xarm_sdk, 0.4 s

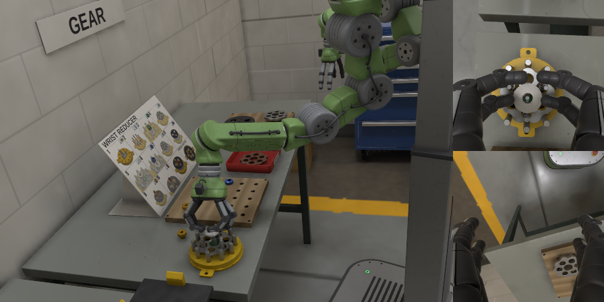R 377 -372 144, 0 0 -100, 0 100 0, 126, tips 18 -74 147, 18 74 147, -18 74 147, -18 -74 147. L 321 624 64, -15 45 -88, 95 31 0, 9, tips 19 16 128, 18 -9 126, -18 -26 131, -18 25 131. Base. Camera -321 1328 761, 55 -71 -44, -82 -55 -14
right.set_servo_cartesian([376.6, -371.7, 144.1, 180.0, -0.1, 180.0])
right.set_gripper_position(850)
right.move_thumb(18.4, -73.8, 146.7)
right.move_index(18.4, 73.7, 146.7)
right.move_middle(-18.4, 73.7, 146.7)
right.move_ring(-18.4, -73.7, 146.7)
left.set_servo_cartesian([320.7, 624.4, 64.3, -179.8, -28.4, 108.0])
left.set_gripper_position(61)
left.move_thumb(18.5, 16.3, 128.2)
left.move_index(18.4, -8.7, 126.1)
left.move_middle(-18.4, -25.9, 130.5)
left.move_ring(-18.4, 24.7, 130.7)
base.move(0.0, 0.0, 0.0)

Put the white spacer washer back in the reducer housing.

left.set_servo_cartesian([320.7, 624.0, 54.2, -179.8, -28.4, 108.0])
left.move_thumb(18.5, 16.8, 128.1)
left.move_index(18.4, -9.3, 125.9)
left.move_middle(-18.4, -14.8, 126.3)
left.move_ring(-18.4, 12.9, 125.7)
base.move(0.0, -0.1, 0.0)
